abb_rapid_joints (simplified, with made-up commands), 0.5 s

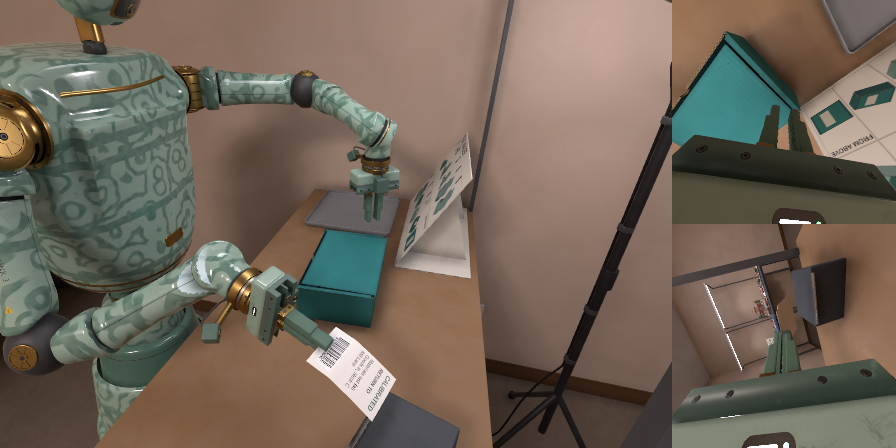R joints 18 18 -24 114 -12 -73 -19, 580 -248 165, 92 -28 -26, -25 8 -97, 0. L joints 97 33 -101 77 120 -94 18, 572 213 141, 0 0 -100, 80 60 0, 14. Torso joints 316. Base. Camera 696 -619 565, -22 85 -47, 97 26 0
T_ROB_R: MoveAbsJ [18.2,17.8,-24.3,114.0,-12.5,-72.9,-18.9], v10, fine, tool0;
T_ROB_R: g_MoveTo 0.1;
T_ROB_L: MoveAbsJ [97.2,32.9,-101.5,76.6,120.4,-93.5,18.3], v10, fine, tool0;
T_ROB_L: g_MoveTo 14.0;
Set_torso [316.1];
Set_base [0.0,0.0,0.0];

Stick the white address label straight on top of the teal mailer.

T_ROB_R: MoveAbsJ [17.8,10.7,-34.2,116.7,-17.2,-76.4,-20.1], v300, fine, tool0;
T_ROB_R: g_MoveTo 0.0;
